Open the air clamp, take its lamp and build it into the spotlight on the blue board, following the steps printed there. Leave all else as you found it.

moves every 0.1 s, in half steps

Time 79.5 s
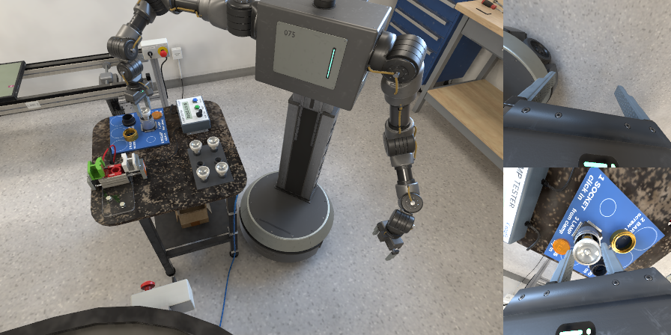C549 R388716515500600500459500409049e414614560 L648802399500600500520500402110e644699456

hold
hold
R501502498
R501504498
R501508498
R500508500
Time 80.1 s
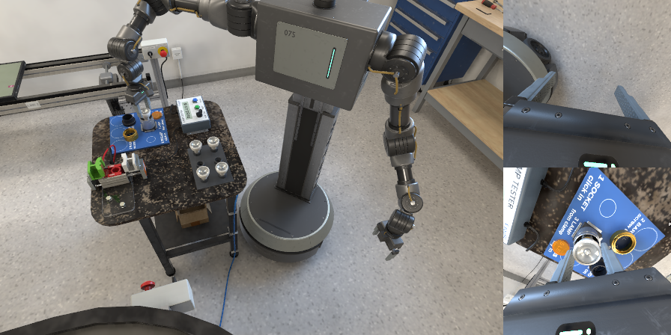C549 R388717515500600500459500409049e414614559 L648802399500600500520500402110e644699456

R500510500
R500512500
R500512500
R500512500
R500500500
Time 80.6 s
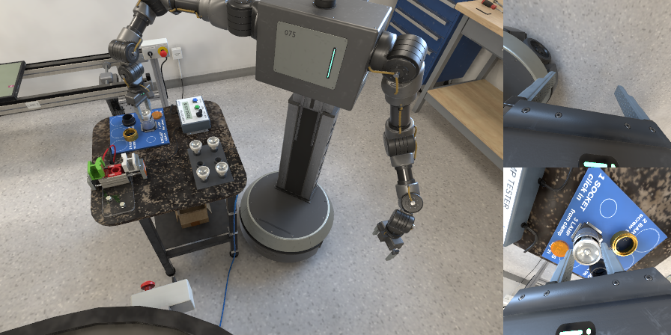C549 R388719515500600500459499409049e413614558 L648802399500600500520500402110e644698456

hold
hold
hold
hold
hold
